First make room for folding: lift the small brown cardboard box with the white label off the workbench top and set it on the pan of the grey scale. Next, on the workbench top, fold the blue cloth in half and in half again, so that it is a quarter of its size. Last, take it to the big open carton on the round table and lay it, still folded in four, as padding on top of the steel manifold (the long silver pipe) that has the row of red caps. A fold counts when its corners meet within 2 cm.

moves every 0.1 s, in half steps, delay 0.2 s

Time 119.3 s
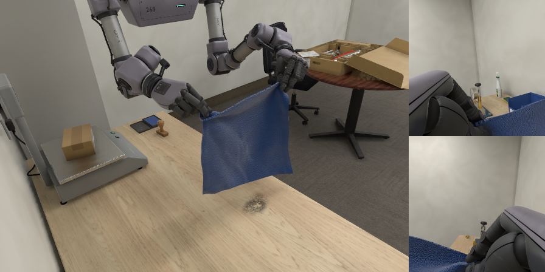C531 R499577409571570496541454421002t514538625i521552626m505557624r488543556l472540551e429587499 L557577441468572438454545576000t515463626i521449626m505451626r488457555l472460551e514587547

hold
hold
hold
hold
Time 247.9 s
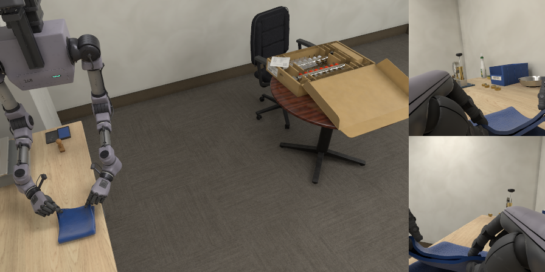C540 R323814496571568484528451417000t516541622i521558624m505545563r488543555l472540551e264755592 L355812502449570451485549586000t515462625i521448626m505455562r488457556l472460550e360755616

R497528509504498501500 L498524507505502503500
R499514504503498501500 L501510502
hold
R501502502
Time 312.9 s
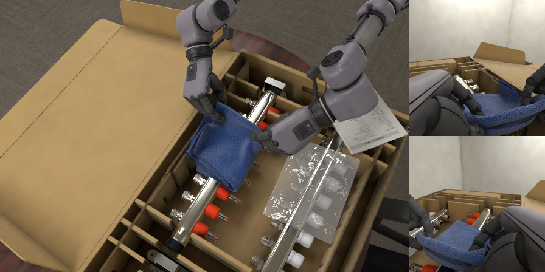C561 R497683367548577458453482414009t515531625i522566625m505543570r489540562l473538555e533644473 L519683351443577528562518577000t510456623i522441625m505455563r488457556l472460551e601642426

hold
hold
Rt500501500
hold
hold
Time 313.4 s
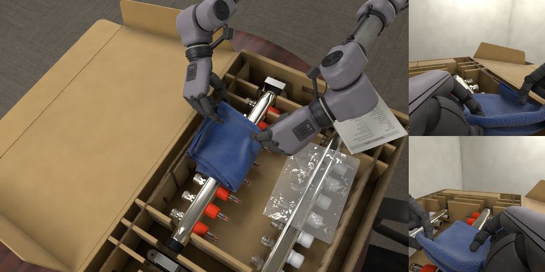C561 R497683367548577458453482414020t515522624i523571625m505543574r489540566l473538559e533644473 L519683351443577528562518577000t510456623i522441625m505455563r488457556l472460551e601642426

R494476511499500502500t500498500i500502500
R487450521498496506500
R483442520497490516500
R482448509496484524500i500501500
R485458499495480528500
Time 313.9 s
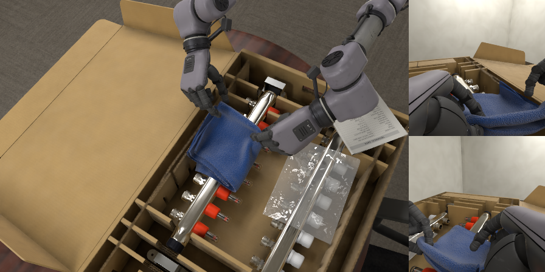C561 R496677369546578458455480413022t515521624i523572625m505543574r489540566l473538559e533645475 L519683351443577528562518577000t510456623i522441625m505455563r488457556l472460551e601642426

R487466494494478530500
R490474492494478532500
R490478492494478530500
R490482491494478530500
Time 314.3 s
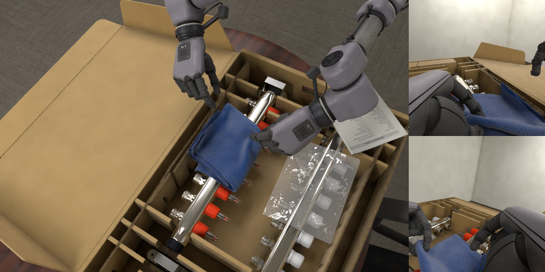C561 R492669369535585461473470409023t515520624i523573625m505543574r489540566l473538559e531644474 L519683351443577528562518577000t510456623i522441625m505455563r488457556l472460551e601642426

R489484488494478530500
R492490485494478530500
R493492483494478530500
R494498481494478530500
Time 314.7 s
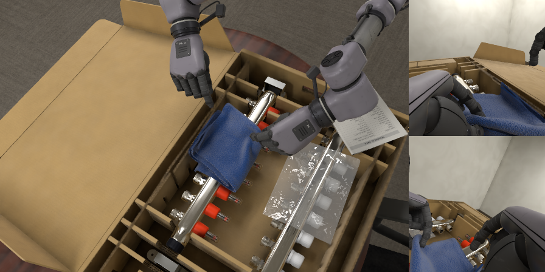C561 R490666367522590462494462408023t515520624i523573625m505543574r489540566l473538559e528643471 L519683351443577528562518577000t510456623i522441625m505455563r488457556l472460551e601642426

R494500479494478530500
R494504479494478530500
R496504480494478532500
R496504480494480532500
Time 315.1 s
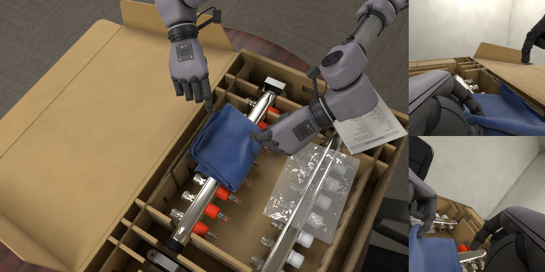C561 R488666363508592461518460410023t515520624i523573625m505543574r489540566l473538559e526641467 L519683351443577528562518577000t510456623i522441625m505455563r488457556l472460551e601642426

R495504477494480530500
R494506479494478530500
R492506479494478530500
R494506479494478532500
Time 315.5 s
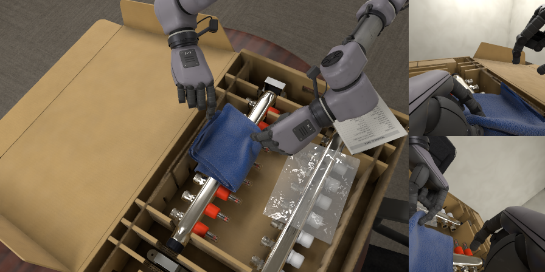C561 R486667359494590457539463416023t515520624i523573625m505543574r489540566l473538559e525639463 L519683351443577528562518577000t510456623i522441625m505455563r488457556l472460551e601642426

R496508482494480530500
R497508482494478532500
R497510484494478530500
R500514487494478530500
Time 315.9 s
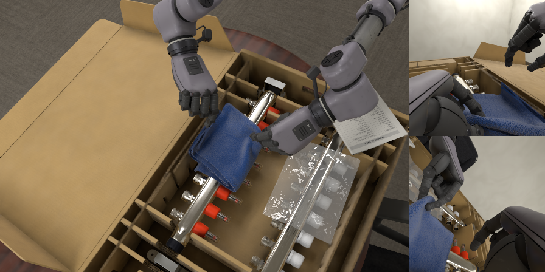C561 R485668354482586452559470425023t515520624i523573625m505543574r489540566l473538559e524636459 L519683351443577528562518577000t510456623i522441625m505455563r488457556l472460551e601642426

R501518490494478530500
R504522493494478532500
R505524497494480530500
R504516499496488518500
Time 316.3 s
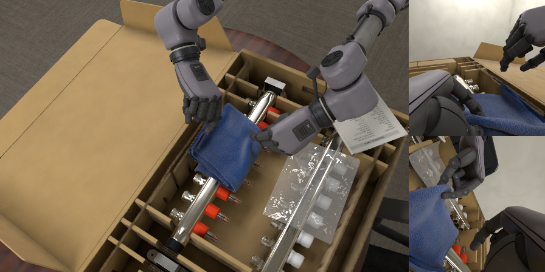C561 R484671352472579445575482437023t515520624i523573625m505543574r489540566l473538559e523635457 L519683351443577528562518577000t510456623i522441625m505455563r488457556l472460551e601642426

R502506501
R500500500
R500500500500500500500
hold
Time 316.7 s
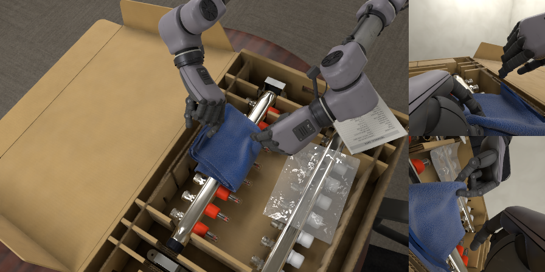C561 R485673351468574441581489443023t515520624i523573625m505543574r489540566l473538559e524635457 L519683351443577528562518577000t510456623i522441625m505455563r488457556l472460551e601642426

R500502500501500503500t500502500i500499500
R497510495506498508500
R497518491512496515500t500506499i499495499m500500498r500500499l500500499
R497522489515494518500t500501500i500498500m500501500r500500501l500500501
R499524491515496518500t500503500i500498500r500499500l500500501
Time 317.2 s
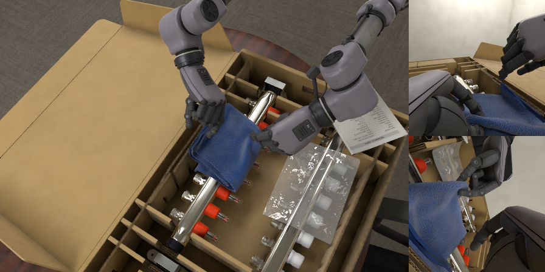C561 R484674351467574442582492443021t515521624i523572625m505543574r489540566l473538559e525635456 L519683351443577528562518577000t510456623i522441625m505455563r488457556l472460551e601642426

R499526491512496515500t501506499i500495499m500500499r500500499l500500499
R498526493509498511500t500499500i500500501m500499500r500500501l500500499
R496526494504498508500r500500501l500499500
R498526499i500503501m500500501r500500501l500500501
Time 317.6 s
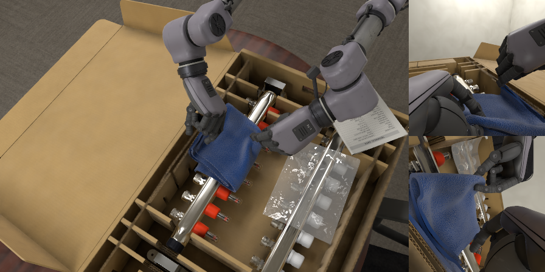C561 R484679349460575448584507446016t515526624i522569625m505544574r489540566l473538560e525631451 L519683351443577528562518577000t510456623i522441625m505455563r488457556l472460551e601642426

R498528499
R498526499
R496516499
hold
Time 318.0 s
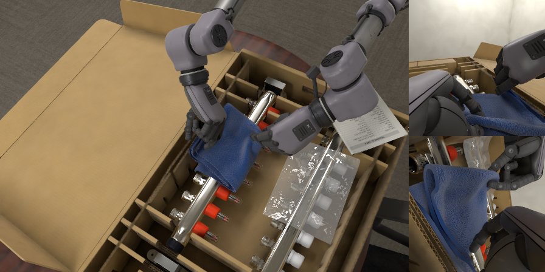C561 R483685349458575449584511447018t515523624i523570626m505543574r489540566l473537560e524630450 L519683351443577528562518577000t510456623i522441625m505455563r488457556l472460551e601642426

hold
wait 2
Rt500502500i500497500
R497502501t500505500i499494500
R495502503
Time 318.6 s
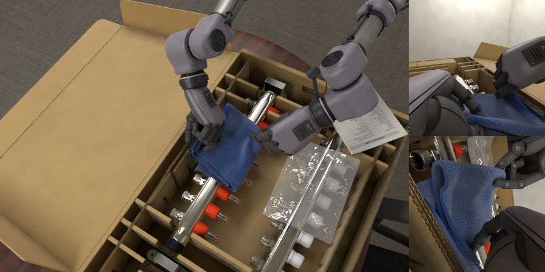C561 R483687348458575449584511447019t515523624i523570626m505543574r489540566l473538560e523629450 L519683351443577528562518577000t510456623i522441625m505455563r488457556l472460551e601642426

R492502504t500504500
R492502504i499496499
R492502504t500506499i499492498m500500498r500500498l500500498
R492502504t500501500i500500499m500500501r500500499l500500499
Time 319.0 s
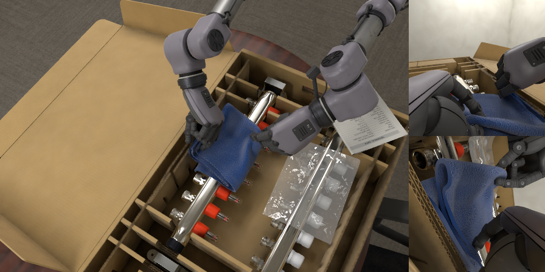C561 R481687349458575449584511447011t515528624i522564626m505543574r489540566l473538560e523629450 L519683351443577528562518577000t510456623i522441625m505455563r488457556l472460551e601642426

R492502506i500503500m500500501r500500501l500500501
R492500506i500504501m500500501r500500501l500500501
R492500506i500502501
R492502504
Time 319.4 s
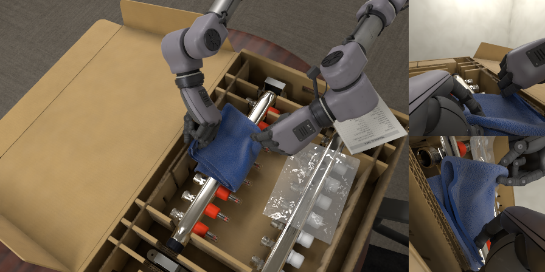C561 R480687350458575449584511447008t515530624i522564625m505543575r489540566l473538559e522629450 L519683351443577528562518577000t510456623i522441625m505455563r488457556l472460551e601642426

R495502503i500499500
Ri500498500
Ri500497499
R497500501i500496499
Ri500495499
Rt500503500i499493499
R497498503t500504500
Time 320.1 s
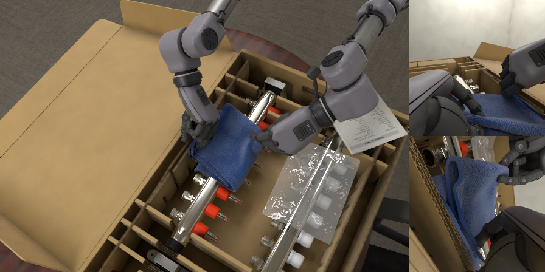C561 R479688350458575449584511447010t515529624i522566626m505544574r489540566l473538559e521630451 L519683351443577528562518577000t510456623i522441625m505455563r488457556l472460551e601642426

R495496503t500504500i500498499
R495494503t500504500
Rt500504500
R497494501t500504500i500497499
Rt500504500i500497499
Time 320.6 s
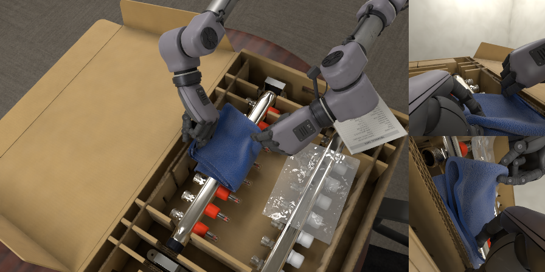C561 R479687351458575449584511447007t515534624i522567626m505544574r489540566l473538559e521630451 L519683351443577528562518577000t510456623i522441625m505455563r488457556l472460551e601642426

R500496500t500504500i500498499
Rt500504500
R501500498t500504500i500498500
R501500498t500504500i500499500
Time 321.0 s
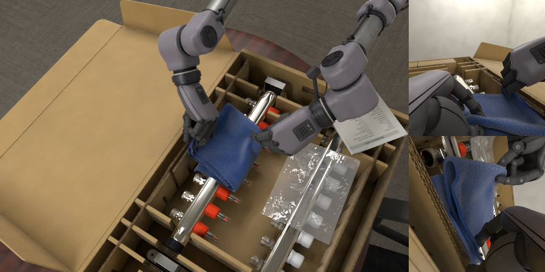C561 R479686351458575449584511447002t515538624i522568626m505543574r489540566l473538559e521630451 L519683351443577528562518577000t510456623i522441625m505455563r488457556l472460551e601642426

Rt500505500
R502500501t500505500
hold
Rt500501499i499495499
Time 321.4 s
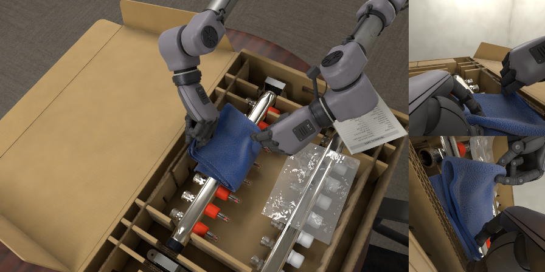C561 R479686351458575449584511447000t515543624i522568626m505544574r489540566l473538559e521630451 L519683351443577528562518577000t510456623i522441625m505455563r488457556l472460551e601642426

Rt501505498i499491498m500500499r500500499l500500499
Rt501509496i499487496m500500497r500500497l500500497
Rt501511496i499487496
Rm500500497r500500497
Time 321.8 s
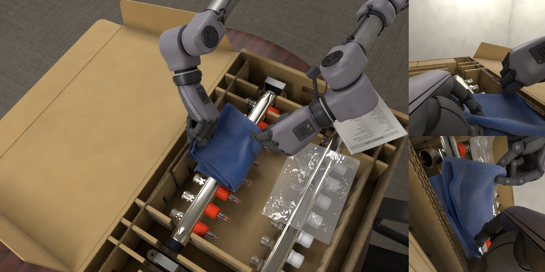C561 R479686351458575449584511447000t515545624i522567626m505544574r489540566l473538559e521630451 L519683351443577528562518577000t510456623i522441625m505455563r488457556l472460551e601642426

R498500499m500500497r500500497l500500498
Rm500500497l500500498
Rm500500497r500500497l500500498
Rm500500497r500500497l500500498
R500498500m500500497l500501498
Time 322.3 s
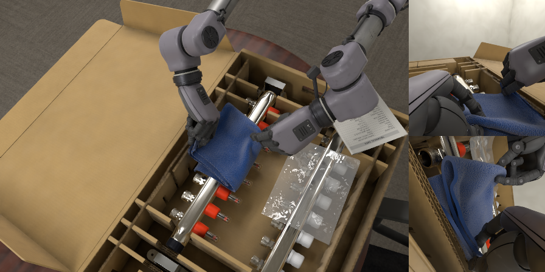C561 R479686350458575449584511447000t515547624i522566625m505544569r489540561l473538555e521630451 L519683351443577528562518577000t510456623i522441625m505455563r488457556l472460551e601642426

R500492500m500500497r500501497l500501498
R500488500501500498500m500500497l500501498
R501486498499500497500
R501486496497500495500m500501498r500501499l500501499
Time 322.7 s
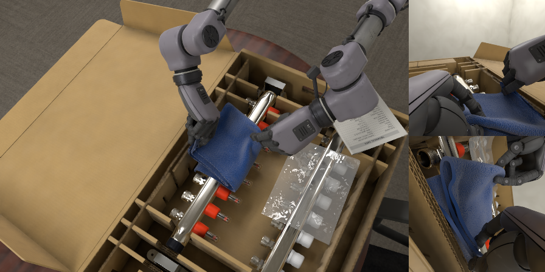C561 R479685350458575449584511447000t514547624i522566625m505544565r488541557l473538553e522630451 L519683351443577528562518577000t510456623i522441625m505455563r488457556l472460551e601642426

R503488497496500492500r500502499
R504488495494498492500l500501499
R502488494492498491500
R502486494492498491500i499488497
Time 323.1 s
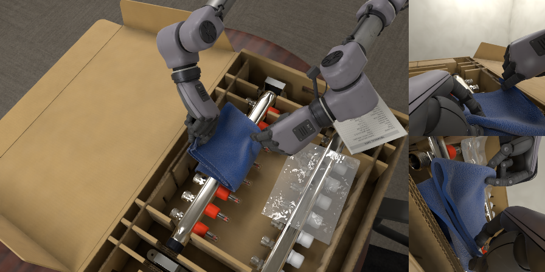C561 R480683350461576447584506447000t514547623i522565625m505545563r488543556l472539551e521630451 L519683351443577528562518577000t510456623i522441625m505455563r488457556l472460551e601642426

R504486495492498491500t502508497
R504488495494498492500
hold
hold
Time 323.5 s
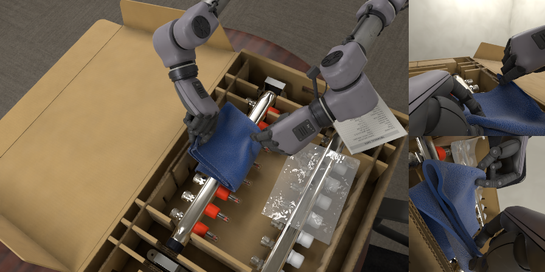C561 R481680348466575443585498448000t514547623i522565626m505545563r488543556l472540551e519630452 L519683351443577528562518577000t510456623i522441625m505455563r488457556l472460551e601642426

R500500500498500499500
hold
hold
hold
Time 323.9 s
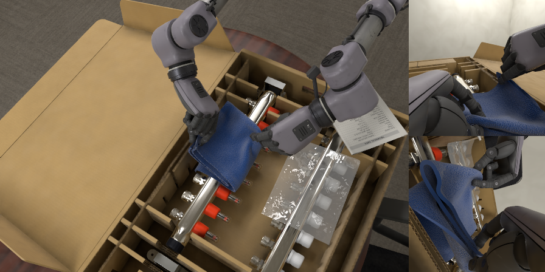C561 R481679348468574442585496448000t514547624i522565626m505545563r488543556l472540551e519630452 L519683351443577528562518577000t510456623i522441625m505455563r488457556l472460551e601642426

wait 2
R501498496498498499500 L503500497
R503496491494496498500 L506500496
R504494487493496496500 L508500494
R505494485493498496500 L510500495
R503494484493496496500 L510500495
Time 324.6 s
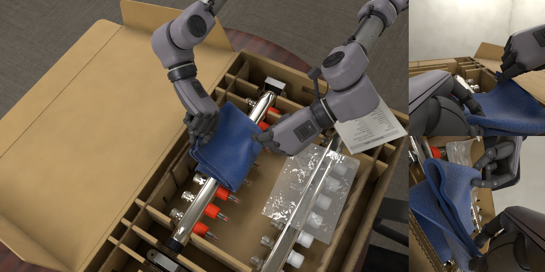C561 R481679347469573439586494449000t514547624i522565626m505545563r488543556l472540551e518630452 L519683350443577528562518577000t510456623i522441625m505455563r488457556l472460551e601642425

R505494485494496498500 L510500495
R504494487496498499500 L508500494
R509498486496498499500 L508502494
R509500486 L508502494
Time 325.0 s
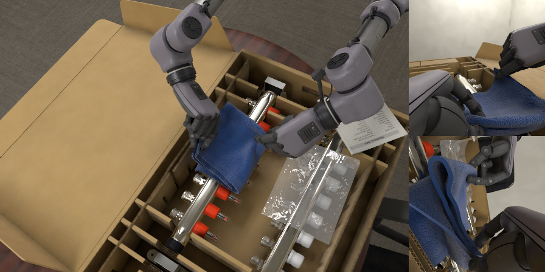C561 R482678344472571436587490452000t514547623i522565626m505545563r488543556l472540551e516628450 L521683349443577528562518577000t510456623i522441625m505455563r488457556l472460551e602642425

R507500485 L508500494
R509498486 L508500494
R509500486 L510502495
R509500486 L510502495
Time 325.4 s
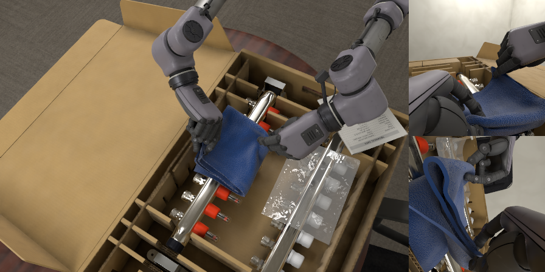C561 R484678341473571435587489452000t514547623i522565626m505545563r488543556l472540551e516626448 L523684348443577528562518577000t510456623i522441625m505455563r488457556l472460551e604643424

R507500485 L508500494
hold
R503500497
hold
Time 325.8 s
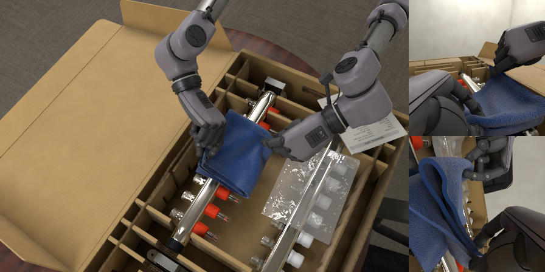C561 R485678338473571435587489452000t514547623i522565626m505545563r488543556l472540551e516624446 L525684347443577528562518577000t510456623i522441625m505455563r488457556l472460551e605643423

hold
L500500500
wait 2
R497504501499502497500
R494510504498502493500
R494516506497502491500
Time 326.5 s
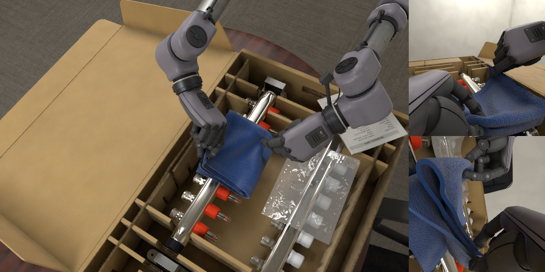C561 R486678338473571435587489452000t514547623i522565626m505545563r488543556l472540551e516623445 L525684347443577528562518577000t510456623i522441625m505455563r488457556l472460551e605643423

R492516506496502492500
R494516506496500492500
R496518505496500492500
R498518506498500493500
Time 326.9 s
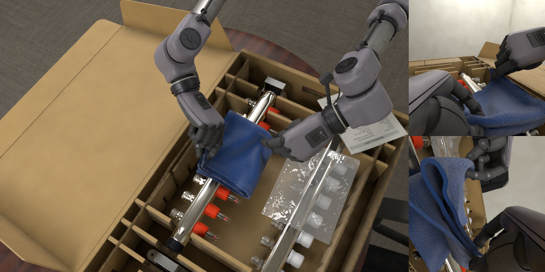C561 R485680339475571434586484451000t514547623i522565626m505545563r488543556l472540551e514623446 L525684347443577528562518577000t510456623i522441625m505455563r488457556l472460551e605643423

R498518506498500493500
R499516504496500492500
R497516503496502492500
R499512504
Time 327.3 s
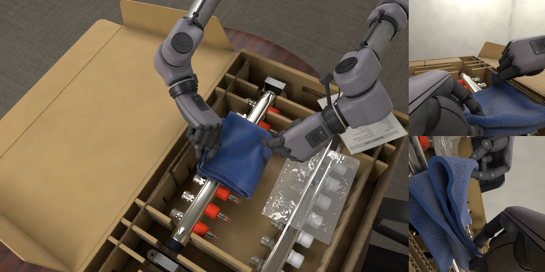C561 R484684340479570432585479451000t514547623i522565626m505545563r488543556l472540551e511622446 L525684347443577528562518577000t510456623i522441625m505455563r488457556l472460551e605643423

hold
hold
hold
R499500497501500503500
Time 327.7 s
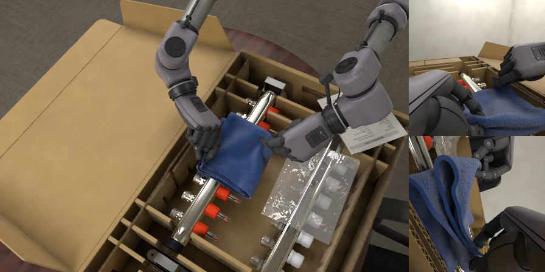C561 R484686340481570431584475451000t514547623i522565626m505545563r488543556l472540551e508620445 L525684347443577528562518577000t510456623i522441625m505455563r488457556l472460551e605643423

R497498495503498505500
R498498493502498507500
R497498495502500507500
R501500498
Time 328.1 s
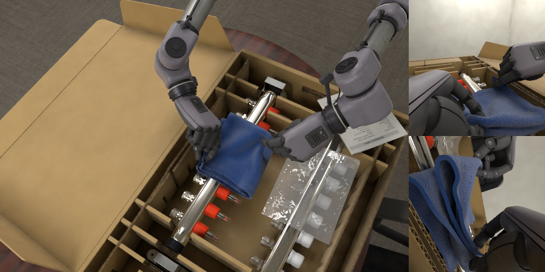C561 R484686340479570432585478451000t514547623i522565626m505545563r488543556l472540551e508619444 L525684347443577528562518577000t510456623i522441625m505455563r488457556l472460551e605643423

hold
hold
hold
R500500500t502506498i499490497m500500501r500500501l500500501
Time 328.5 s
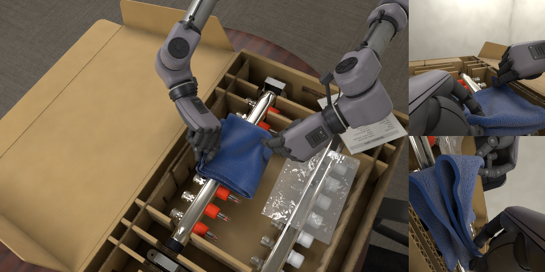C561 R483686339477570432585480451000t514547623i522565626m505545563r488543556l472540551e509619444 L525684347443577528562518577000t510456623i522441625m505455563r488457556l472460551e605643423

R500498500t502494500i500496498m500499505r500498504l500499504
R500496500t501481501i500502500m500501507r500500507
R499496502t501477501i500505500m500499509r500498508l501498506
R497494501t501479500i501507501m500499507r500498507l500499506
R497492501t500490500i500504500r500498504
